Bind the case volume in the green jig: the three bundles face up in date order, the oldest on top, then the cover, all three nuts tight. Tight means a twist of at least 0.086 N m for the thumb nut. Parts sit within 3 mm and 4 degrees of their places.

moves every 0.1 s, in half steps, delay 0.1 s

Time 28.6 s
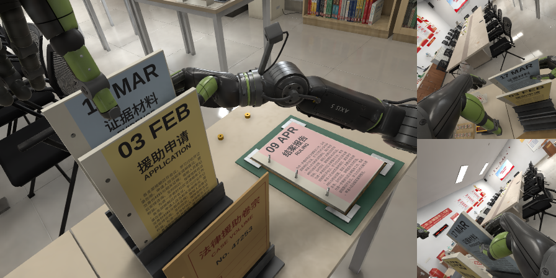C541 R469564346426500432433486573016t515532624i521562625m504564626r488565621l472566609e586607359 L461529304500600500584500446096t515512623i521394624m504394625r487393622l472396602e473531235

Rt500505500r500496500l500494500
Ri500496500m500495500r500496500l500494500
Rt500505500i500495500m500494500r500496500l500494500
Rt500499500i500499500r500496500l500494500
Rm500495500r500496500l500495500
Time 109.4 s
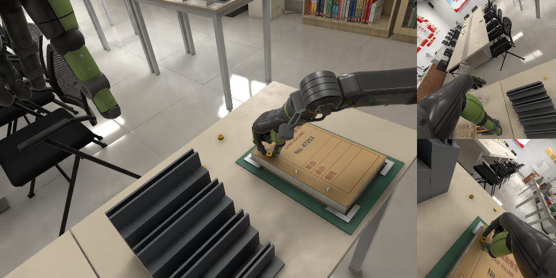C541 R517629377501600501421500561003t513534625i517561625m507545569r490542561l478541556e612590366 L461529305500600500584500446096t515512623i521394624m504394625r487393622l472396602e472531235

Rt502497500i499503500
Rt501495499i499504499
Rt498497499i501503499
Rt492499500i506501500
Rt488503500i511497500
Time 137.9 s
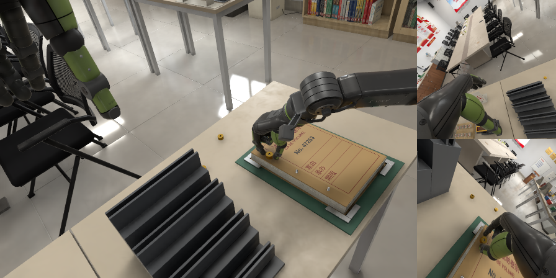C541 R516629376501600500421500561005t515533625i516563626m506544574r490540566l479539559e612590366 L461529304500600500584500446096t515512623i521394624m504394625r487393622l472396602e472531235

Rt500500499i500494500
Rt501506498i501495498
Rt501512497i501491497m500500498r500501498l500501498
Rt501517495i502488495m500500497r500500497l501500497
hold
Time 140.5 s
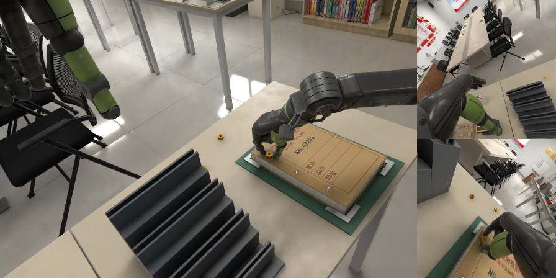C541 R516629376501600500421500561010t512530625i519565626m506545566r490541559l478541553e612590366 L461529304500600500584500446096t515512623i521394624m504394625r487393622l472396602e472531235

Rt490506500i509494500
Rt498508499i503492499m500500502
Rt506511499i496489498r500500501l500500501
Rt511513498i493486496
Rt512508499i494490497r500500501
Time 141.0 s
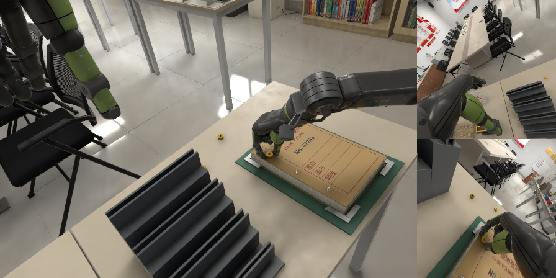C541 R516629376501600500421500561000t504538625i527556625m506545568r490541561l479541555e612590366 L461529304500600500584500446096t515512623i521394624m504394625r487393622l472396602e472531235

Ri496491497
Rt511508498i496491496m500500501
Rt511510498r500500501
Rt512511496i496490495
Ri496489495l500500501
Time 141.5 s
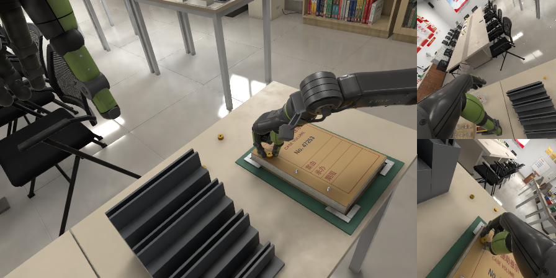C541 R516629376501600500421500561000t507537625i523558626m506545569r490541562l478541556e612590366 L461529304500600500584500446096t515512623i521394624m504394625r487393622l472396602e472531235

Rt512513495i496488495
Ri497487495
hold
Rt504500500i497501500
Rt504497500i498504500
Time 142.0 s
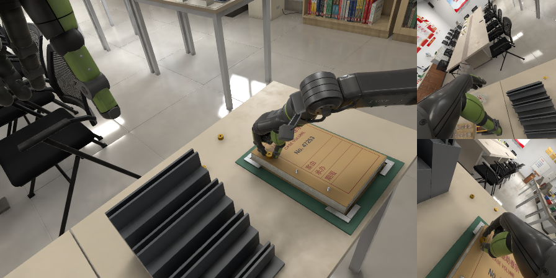C541 R517629376501600500421500561004t513534625i517560626m506545569r490541563l478541556e612590366 L461529304500600500584500446096t515512623i521394624m504394625r487393622l472396602e472531235

Rt503496500i498505500
Rt499497500i501503500
Rt493500500i507501500
Rt487504500i511497500
Rt488507500i512494500
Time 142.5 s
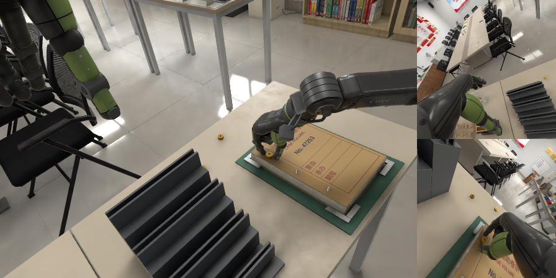C541 R516629376501600500421500561010t511530625i520565626m506545569r490541563l478541556e612590366 L461529304500600500584500446096t515512623i521394624m504394625r487393622l472396602e472531235

Rt493507499i506493499
Rt502510499i499491498
Rt509513498i494487496
Rt511513498i494487496
Rt512508499i495491497
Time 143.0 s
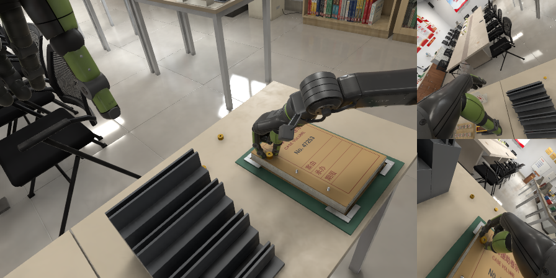C541 R516629376501600500421500561000t504539625i526556625m506545569r490541563l478541556e612590366 L461529304500600500584500446096t515512623i521394624m504394625r487393622l472396602e472531235

Rt512508499
Rt512508498
Rt512510497i496490496
Rt512511496
Rt512512495i495488495
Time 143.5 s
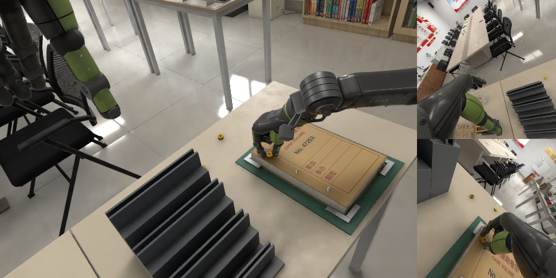C541 R516629376501600501421500561000t507537625i522559626m506545569r490541563l478541556e612590366 L461529304500600500584500446096t515512623i521394624m504394625r487393622l472396602e472531235

Rt511513495
Rt510514495
hold
Rt502498500i499502500
Rt501495500i499505500
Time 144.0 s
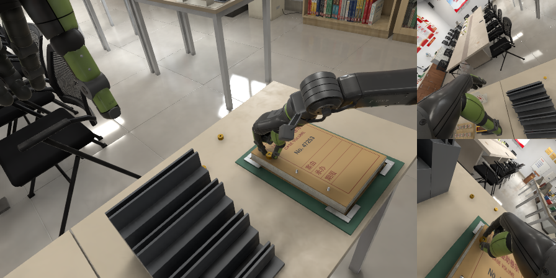C541 R517629376501600501421500561003t516534625i516561626m506545569r490541563l478541556e612590366 L461529304500600500584500446096t515512623i521394624m504394625r487393622l472396602e472531235

Rt499495500i500505500
Rt494498500i504503500
Rt489502500i509499500
Rt487506500i512495500
Rt491507500i509493500
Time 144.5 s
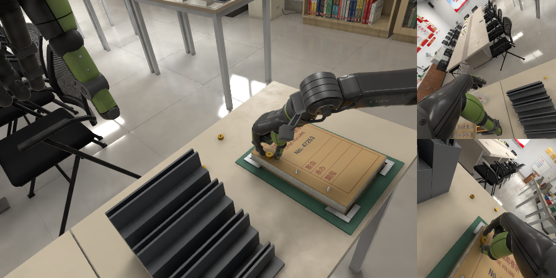C541 R516629376501600500421500561010t510530625i520565626m506545569r490541563l478541556e612590366 L461529304500600500584500446096t515512623i521394624m504394625r487393622l472396602e472531235

Rt499509499i503492499
Rt507512498i496488497
Rt511513498i493486496
Rt512507499i495491497
hold
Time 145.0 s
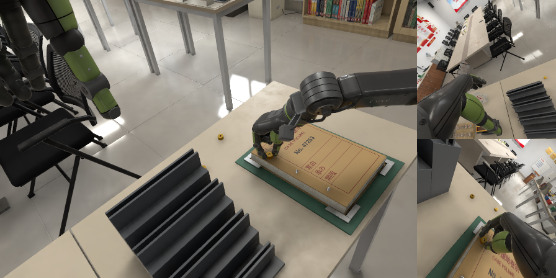C541 R516629376501600500421500561000t504540625i526556625m506545569r490541563l478541556e612590366 L461529304500600500584500446096t515512623i521394624m504394625r487393622l472396602e472531235

Rt512508498i496491496
hold
Rt511511496i495490495
Rt511512496
Rt511513495i496488495
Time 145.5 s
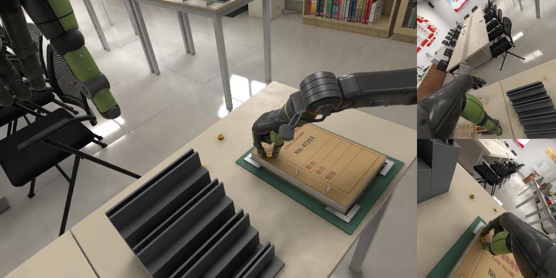C541 R516629376501600500421500561001t509536625i521559626m506545569r490541563l478541556e612590366 L461529304500600500584500446096t515512623i521394624m504394625r487393622l472396602e472531235

hold
Rt509515495
Rt504499500i498501500
Rt503496500i498504500
Rt502496500i498505500
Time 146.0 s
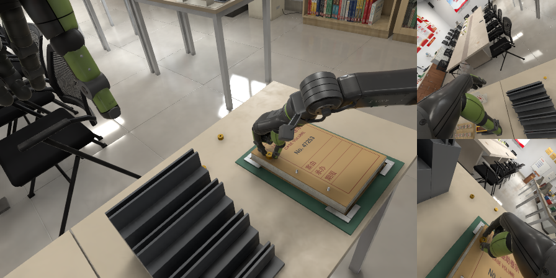C541 R516629376501600500421500561005t514533625i516561626m506545569r490541563l478541556e612590366 L461529304500600500584500446096t515512623i521394624m504394625r487393622l472396602e472531235

Rt497497500i502503500
Rt491500500i507501500
Rt488504500i512496500
Rt488507500i511494500
Rt495508499i505493499
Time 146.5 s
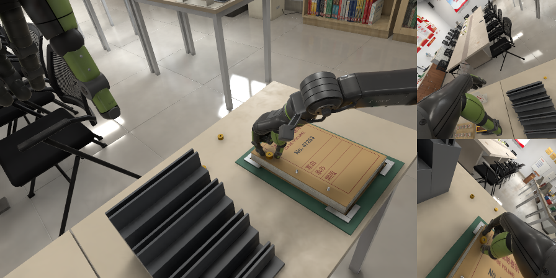C541 R516629376501600500421500561007t506532625i525563626m506545569r490541563l478541556e612590366 L461529304500600500584500446096t515512623i521394624m504394625r487393622l472396602e472531235

Rt504511499i498490498
Rt511513498i494487496
Rt513508499
Ri496491497
Rt511508499i495491497
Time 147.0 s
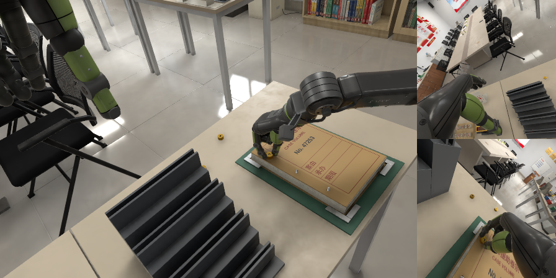C541 R516629376501600500421500561000t505539625i526556625m506545569r490541563l478541556e612590366 L461529304500600500584500446096t515512623i521394624m504394625r487393622l472396602e472531235

Rt511509498i495491496
Rt511510497
Rt512511496i496489495
Rt512513495i496488495
hold
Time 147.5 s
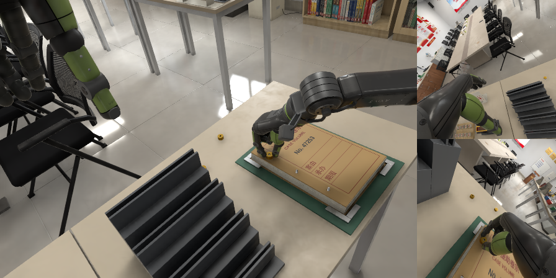C541 R516629376501600500421500561002t509535625i521559626m506545569r490541563l478541556e612590366 L461529304500600500584500446096t515512623i521394624m504394625r487393622l472396602e472531235

hold
Rt504500500i498501500
Rt503498500i498503500
Rt502496500i498505500
Rt500497500i500503500
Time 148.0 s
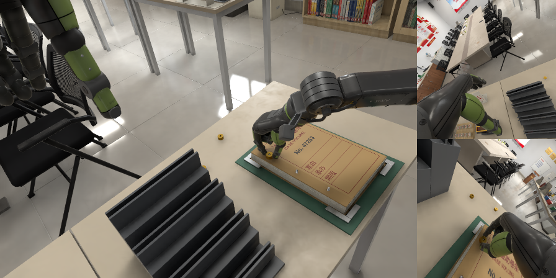C541 R517629376501600500421500561007t514532625i515563626m506545569r490541563l478541556e612590366 L461529304500600500584500446096t515512623i521394624m504394625r487393622l472396602e472531235

Rt495499500i506501500
Rt489503500i511498500
Rt487506500i512495500
Rt491507499i507493499
Rt500509499i500491499
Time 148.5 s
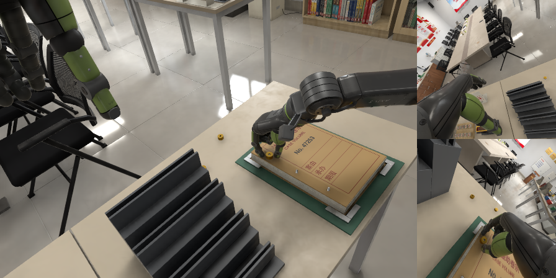C541 R516629376501600500421500561005t503533625i527562626m506545569r490541563l478541556e612590366 L461529304500600500584500446096t515512623i521394624m504394625r487393622l472396602e472531235

Rt509512498i495488497
Rt512513498i494487496
Rt512508499i495491497
Rt512507499
Rt512508498
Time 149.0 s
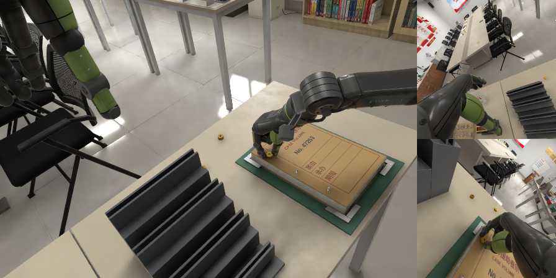C541 R516629376501600500421500561000t505539625i525557626m506545569r490541563l478541556e612590366 L461529304500600500584500446096t515512623i521394624m504394625r487393622l472396602e472531235

Rt512509497i496490495
Rt512511496i496489495
Ri495488495
Rt509513495
Rt509514495
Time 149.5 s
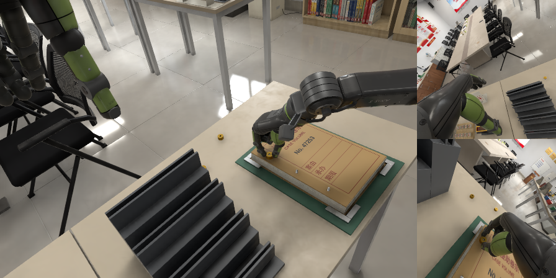C541 R517629376501600500421500561002t512535625i519560626m506545569r490541563l478541556e612590366 L461529304500600500584500446096t515512623i521394624m504394625r487393622l472396602e472531235

Ri500486495
Rt502498500i498502500
Rt501495500i498505500
hold
Rt496497500i503503500
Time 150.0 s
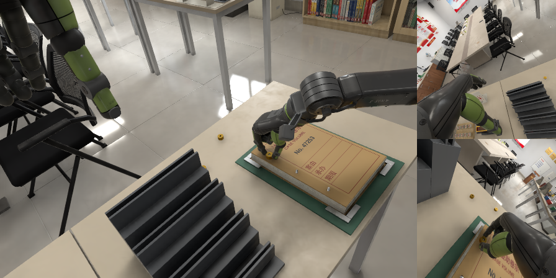C541 R516629376501600500421500561007t515531625i515563626m506545569r490541563l478541556e612590366 L461529304500600500584500446096t515512623i521394624m504394625r487393622l472396602e472531235

Rt490501500i509500500
Rt487505500i512496500
Rt489507500i511494500
Rt497509499i504492499
Rt506511499i497489498
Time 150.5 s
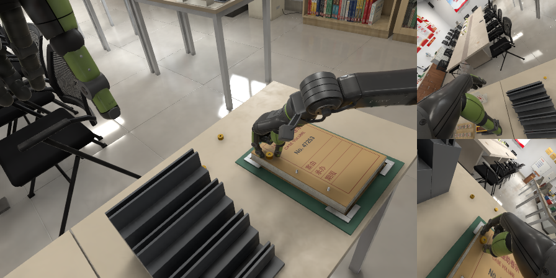C541 R516629376501600500421500561003t502534625i528560626m506545569r490541563l478541556e612590366 L461529304500600500584500446096t515512623i521394624m504394625r487393622l472396602e472531235

Rt511513498i493486496
Rt512508499i494491497
hold
Rt512508498
Ri496491496
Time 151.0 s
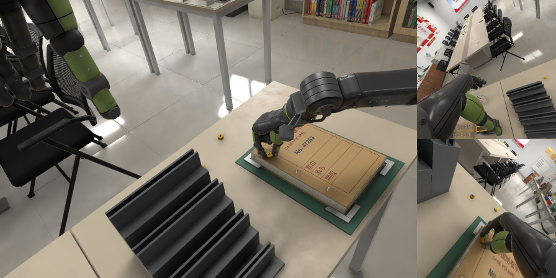C541 R516629376501600500421500561000t506538625i524557626m506545569r490541563l478541556e612590366 L461529304500600500584500446096t515512623i521394624m504394625r487393622l472396602e472531235

Rt511511496i496490495
Rt511512496i496489495
Rt511513495i497488495
R501498497t510514495i497487495
hold
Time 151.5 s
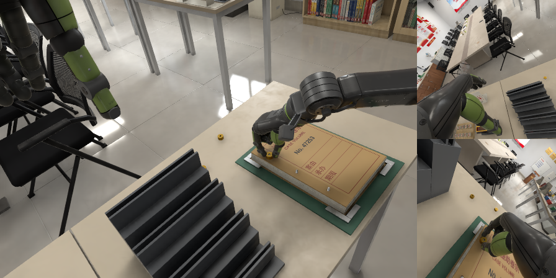C541 R516629376501600500421500561003t511535625i519560626m506545569r490541563l478541556e612590366 L461529304500600500584500446096t515512623i521394624m504394625r487393622l472396602e472531235

Rt504500500i498501500
Rt503497500i499504500
Rt502496500i499505500
Rt499497500i501504500
Rt493499500i507501500
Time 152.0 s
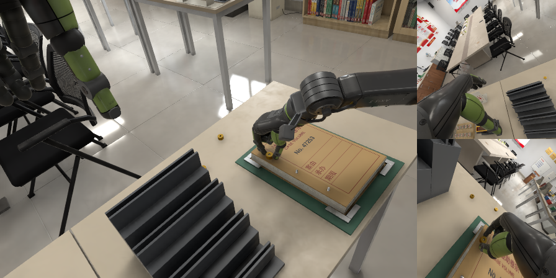C541 R517629376501600500421500561008t515531625i515564626m506545569r490541563l478541556e612590366 L461529304500600500584500446096t515512623i521394624m504394625r487393622l472396602e472531235

Rt488503500i511497500
Rt487506500i512494500
Rt493508500i506493500
Rt502510499i499491498
Rt509513498i494487496
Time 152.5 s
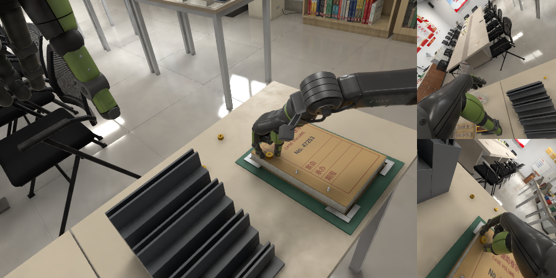C541 R516629376501600500421500561001t502536625i528559626m506545569r490541563l478541556e612590366 L461529304500600500584500446096t515512623i521394624m504394625r487393622l472396602e472531235

Rt511513498i494487496
Rt512508499i496491497
Ri496491497
Rt512508498i496491496
Rt512509497i495490496
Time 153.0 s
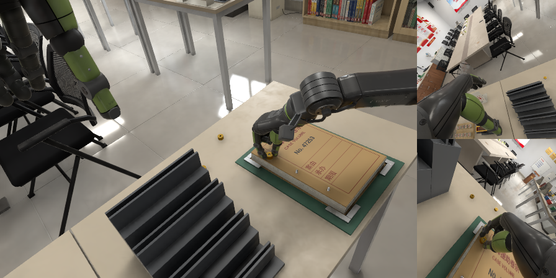C541 R516629376501600500421500561000t506538625i524557626m506545569r490541563l478541556e612590366 L461529304500600500584500446096t515512623i521394624m504394625r487393622l472396602e472531235

Rt512511496i495489495
hold
Rt511513495i497488495
Rt511514495
hold
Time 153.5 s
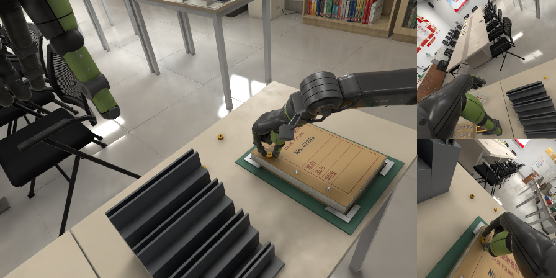C541 R517629376501600501421500561003t511535625i518560626m506545569r490541563l478541556e612590366 L461529304500600500584500446096t515512623i521394624m504394625r487393622l472396602e472531235

Rt504498500i498502500
Rt503495500i498505500
Rt501495500i499505500
Rt496498500i504503500
Rt490502500i510499500
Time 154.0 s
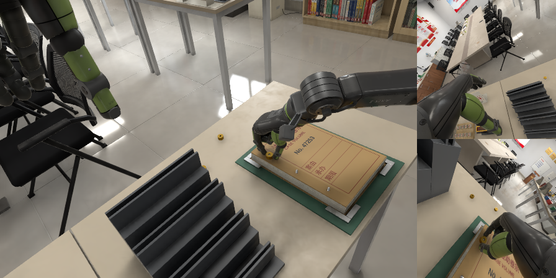C541 R517629376501600500421500561009t515530625i515564626m506545569r490541563l478541556e612590366 L461529304500600500584500446096t515512623i521394624m504394625r487393622l472396602e472531235

Rt487506500i512495500
Rt491507500i509493500
Rt498509499i502492499
Rt507512498i496489497
Rt511513498i494487496
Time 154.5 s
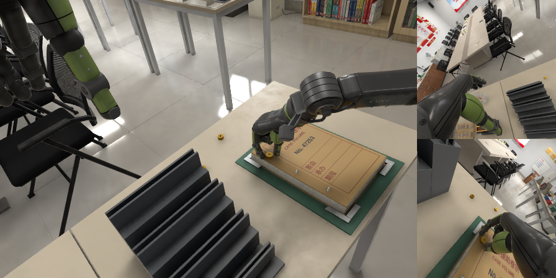C541 R516629376501600500421500561000t502537625i528558626m506545569r490541563l478541556e612590366 L461529304500600500584500446096t515512623i521394624m504394625r487393622l472396602e472531235

Rt512508499i495490497
Rt512507499i495491497
Rt512508498
Rt511510497i495490495
Rt511511496
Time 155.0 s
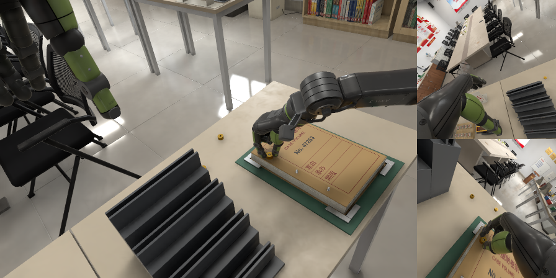C541 R516629376501600500421500561000t508537625i524558626m506545569r490541563l478541556e612590366 L461529304500600500584500446096t515512623i521394624m504394625r487393622l472396602e472531235

Rt511512496i496488495
Rt510513495i496487495
Rt510514495
hold
Rt503499500i499501500
